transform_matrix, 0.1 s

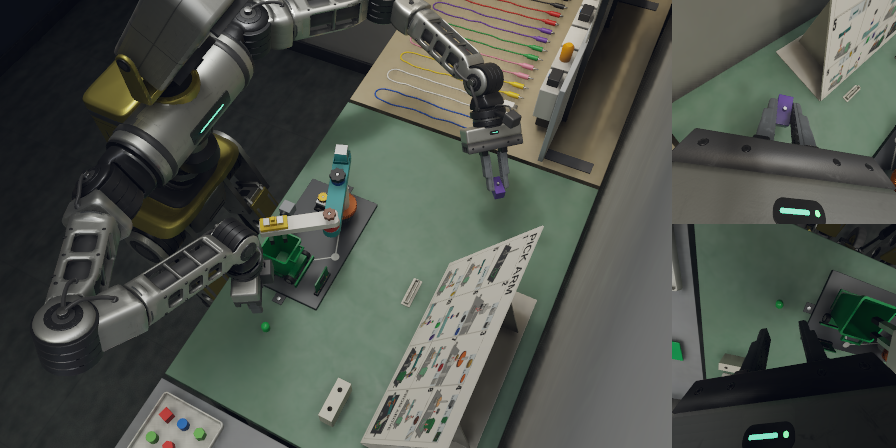R 287 -194 138, 0 0 -100, -51 86 1, 41. L 597 239 146, 45 -54 -71, -77 -64 -1, 19. Base. Camera 739 -546 1231, -31 43 -85, 88 48 -7
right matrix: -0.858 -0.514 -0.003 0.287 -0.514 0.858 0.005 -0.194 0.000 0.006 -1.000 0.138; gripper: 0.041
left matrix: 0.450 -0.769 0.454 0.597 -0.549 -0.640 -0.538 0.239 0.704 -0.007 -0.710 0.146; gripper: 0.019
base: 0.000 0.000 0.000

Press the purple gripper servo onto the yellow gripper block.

right matrix: -0.861 -0.508 0.003 0.289 -0.508 0.861 0.001 -0.202 -0.003 -0.001 -1.000 0.097
left matrix: 0.354 -0.866 0.354 0.562 -0.614 -0.501 -0.610 0.206 0.705 -0.001 -0.709 0.158; gripper: 0.000
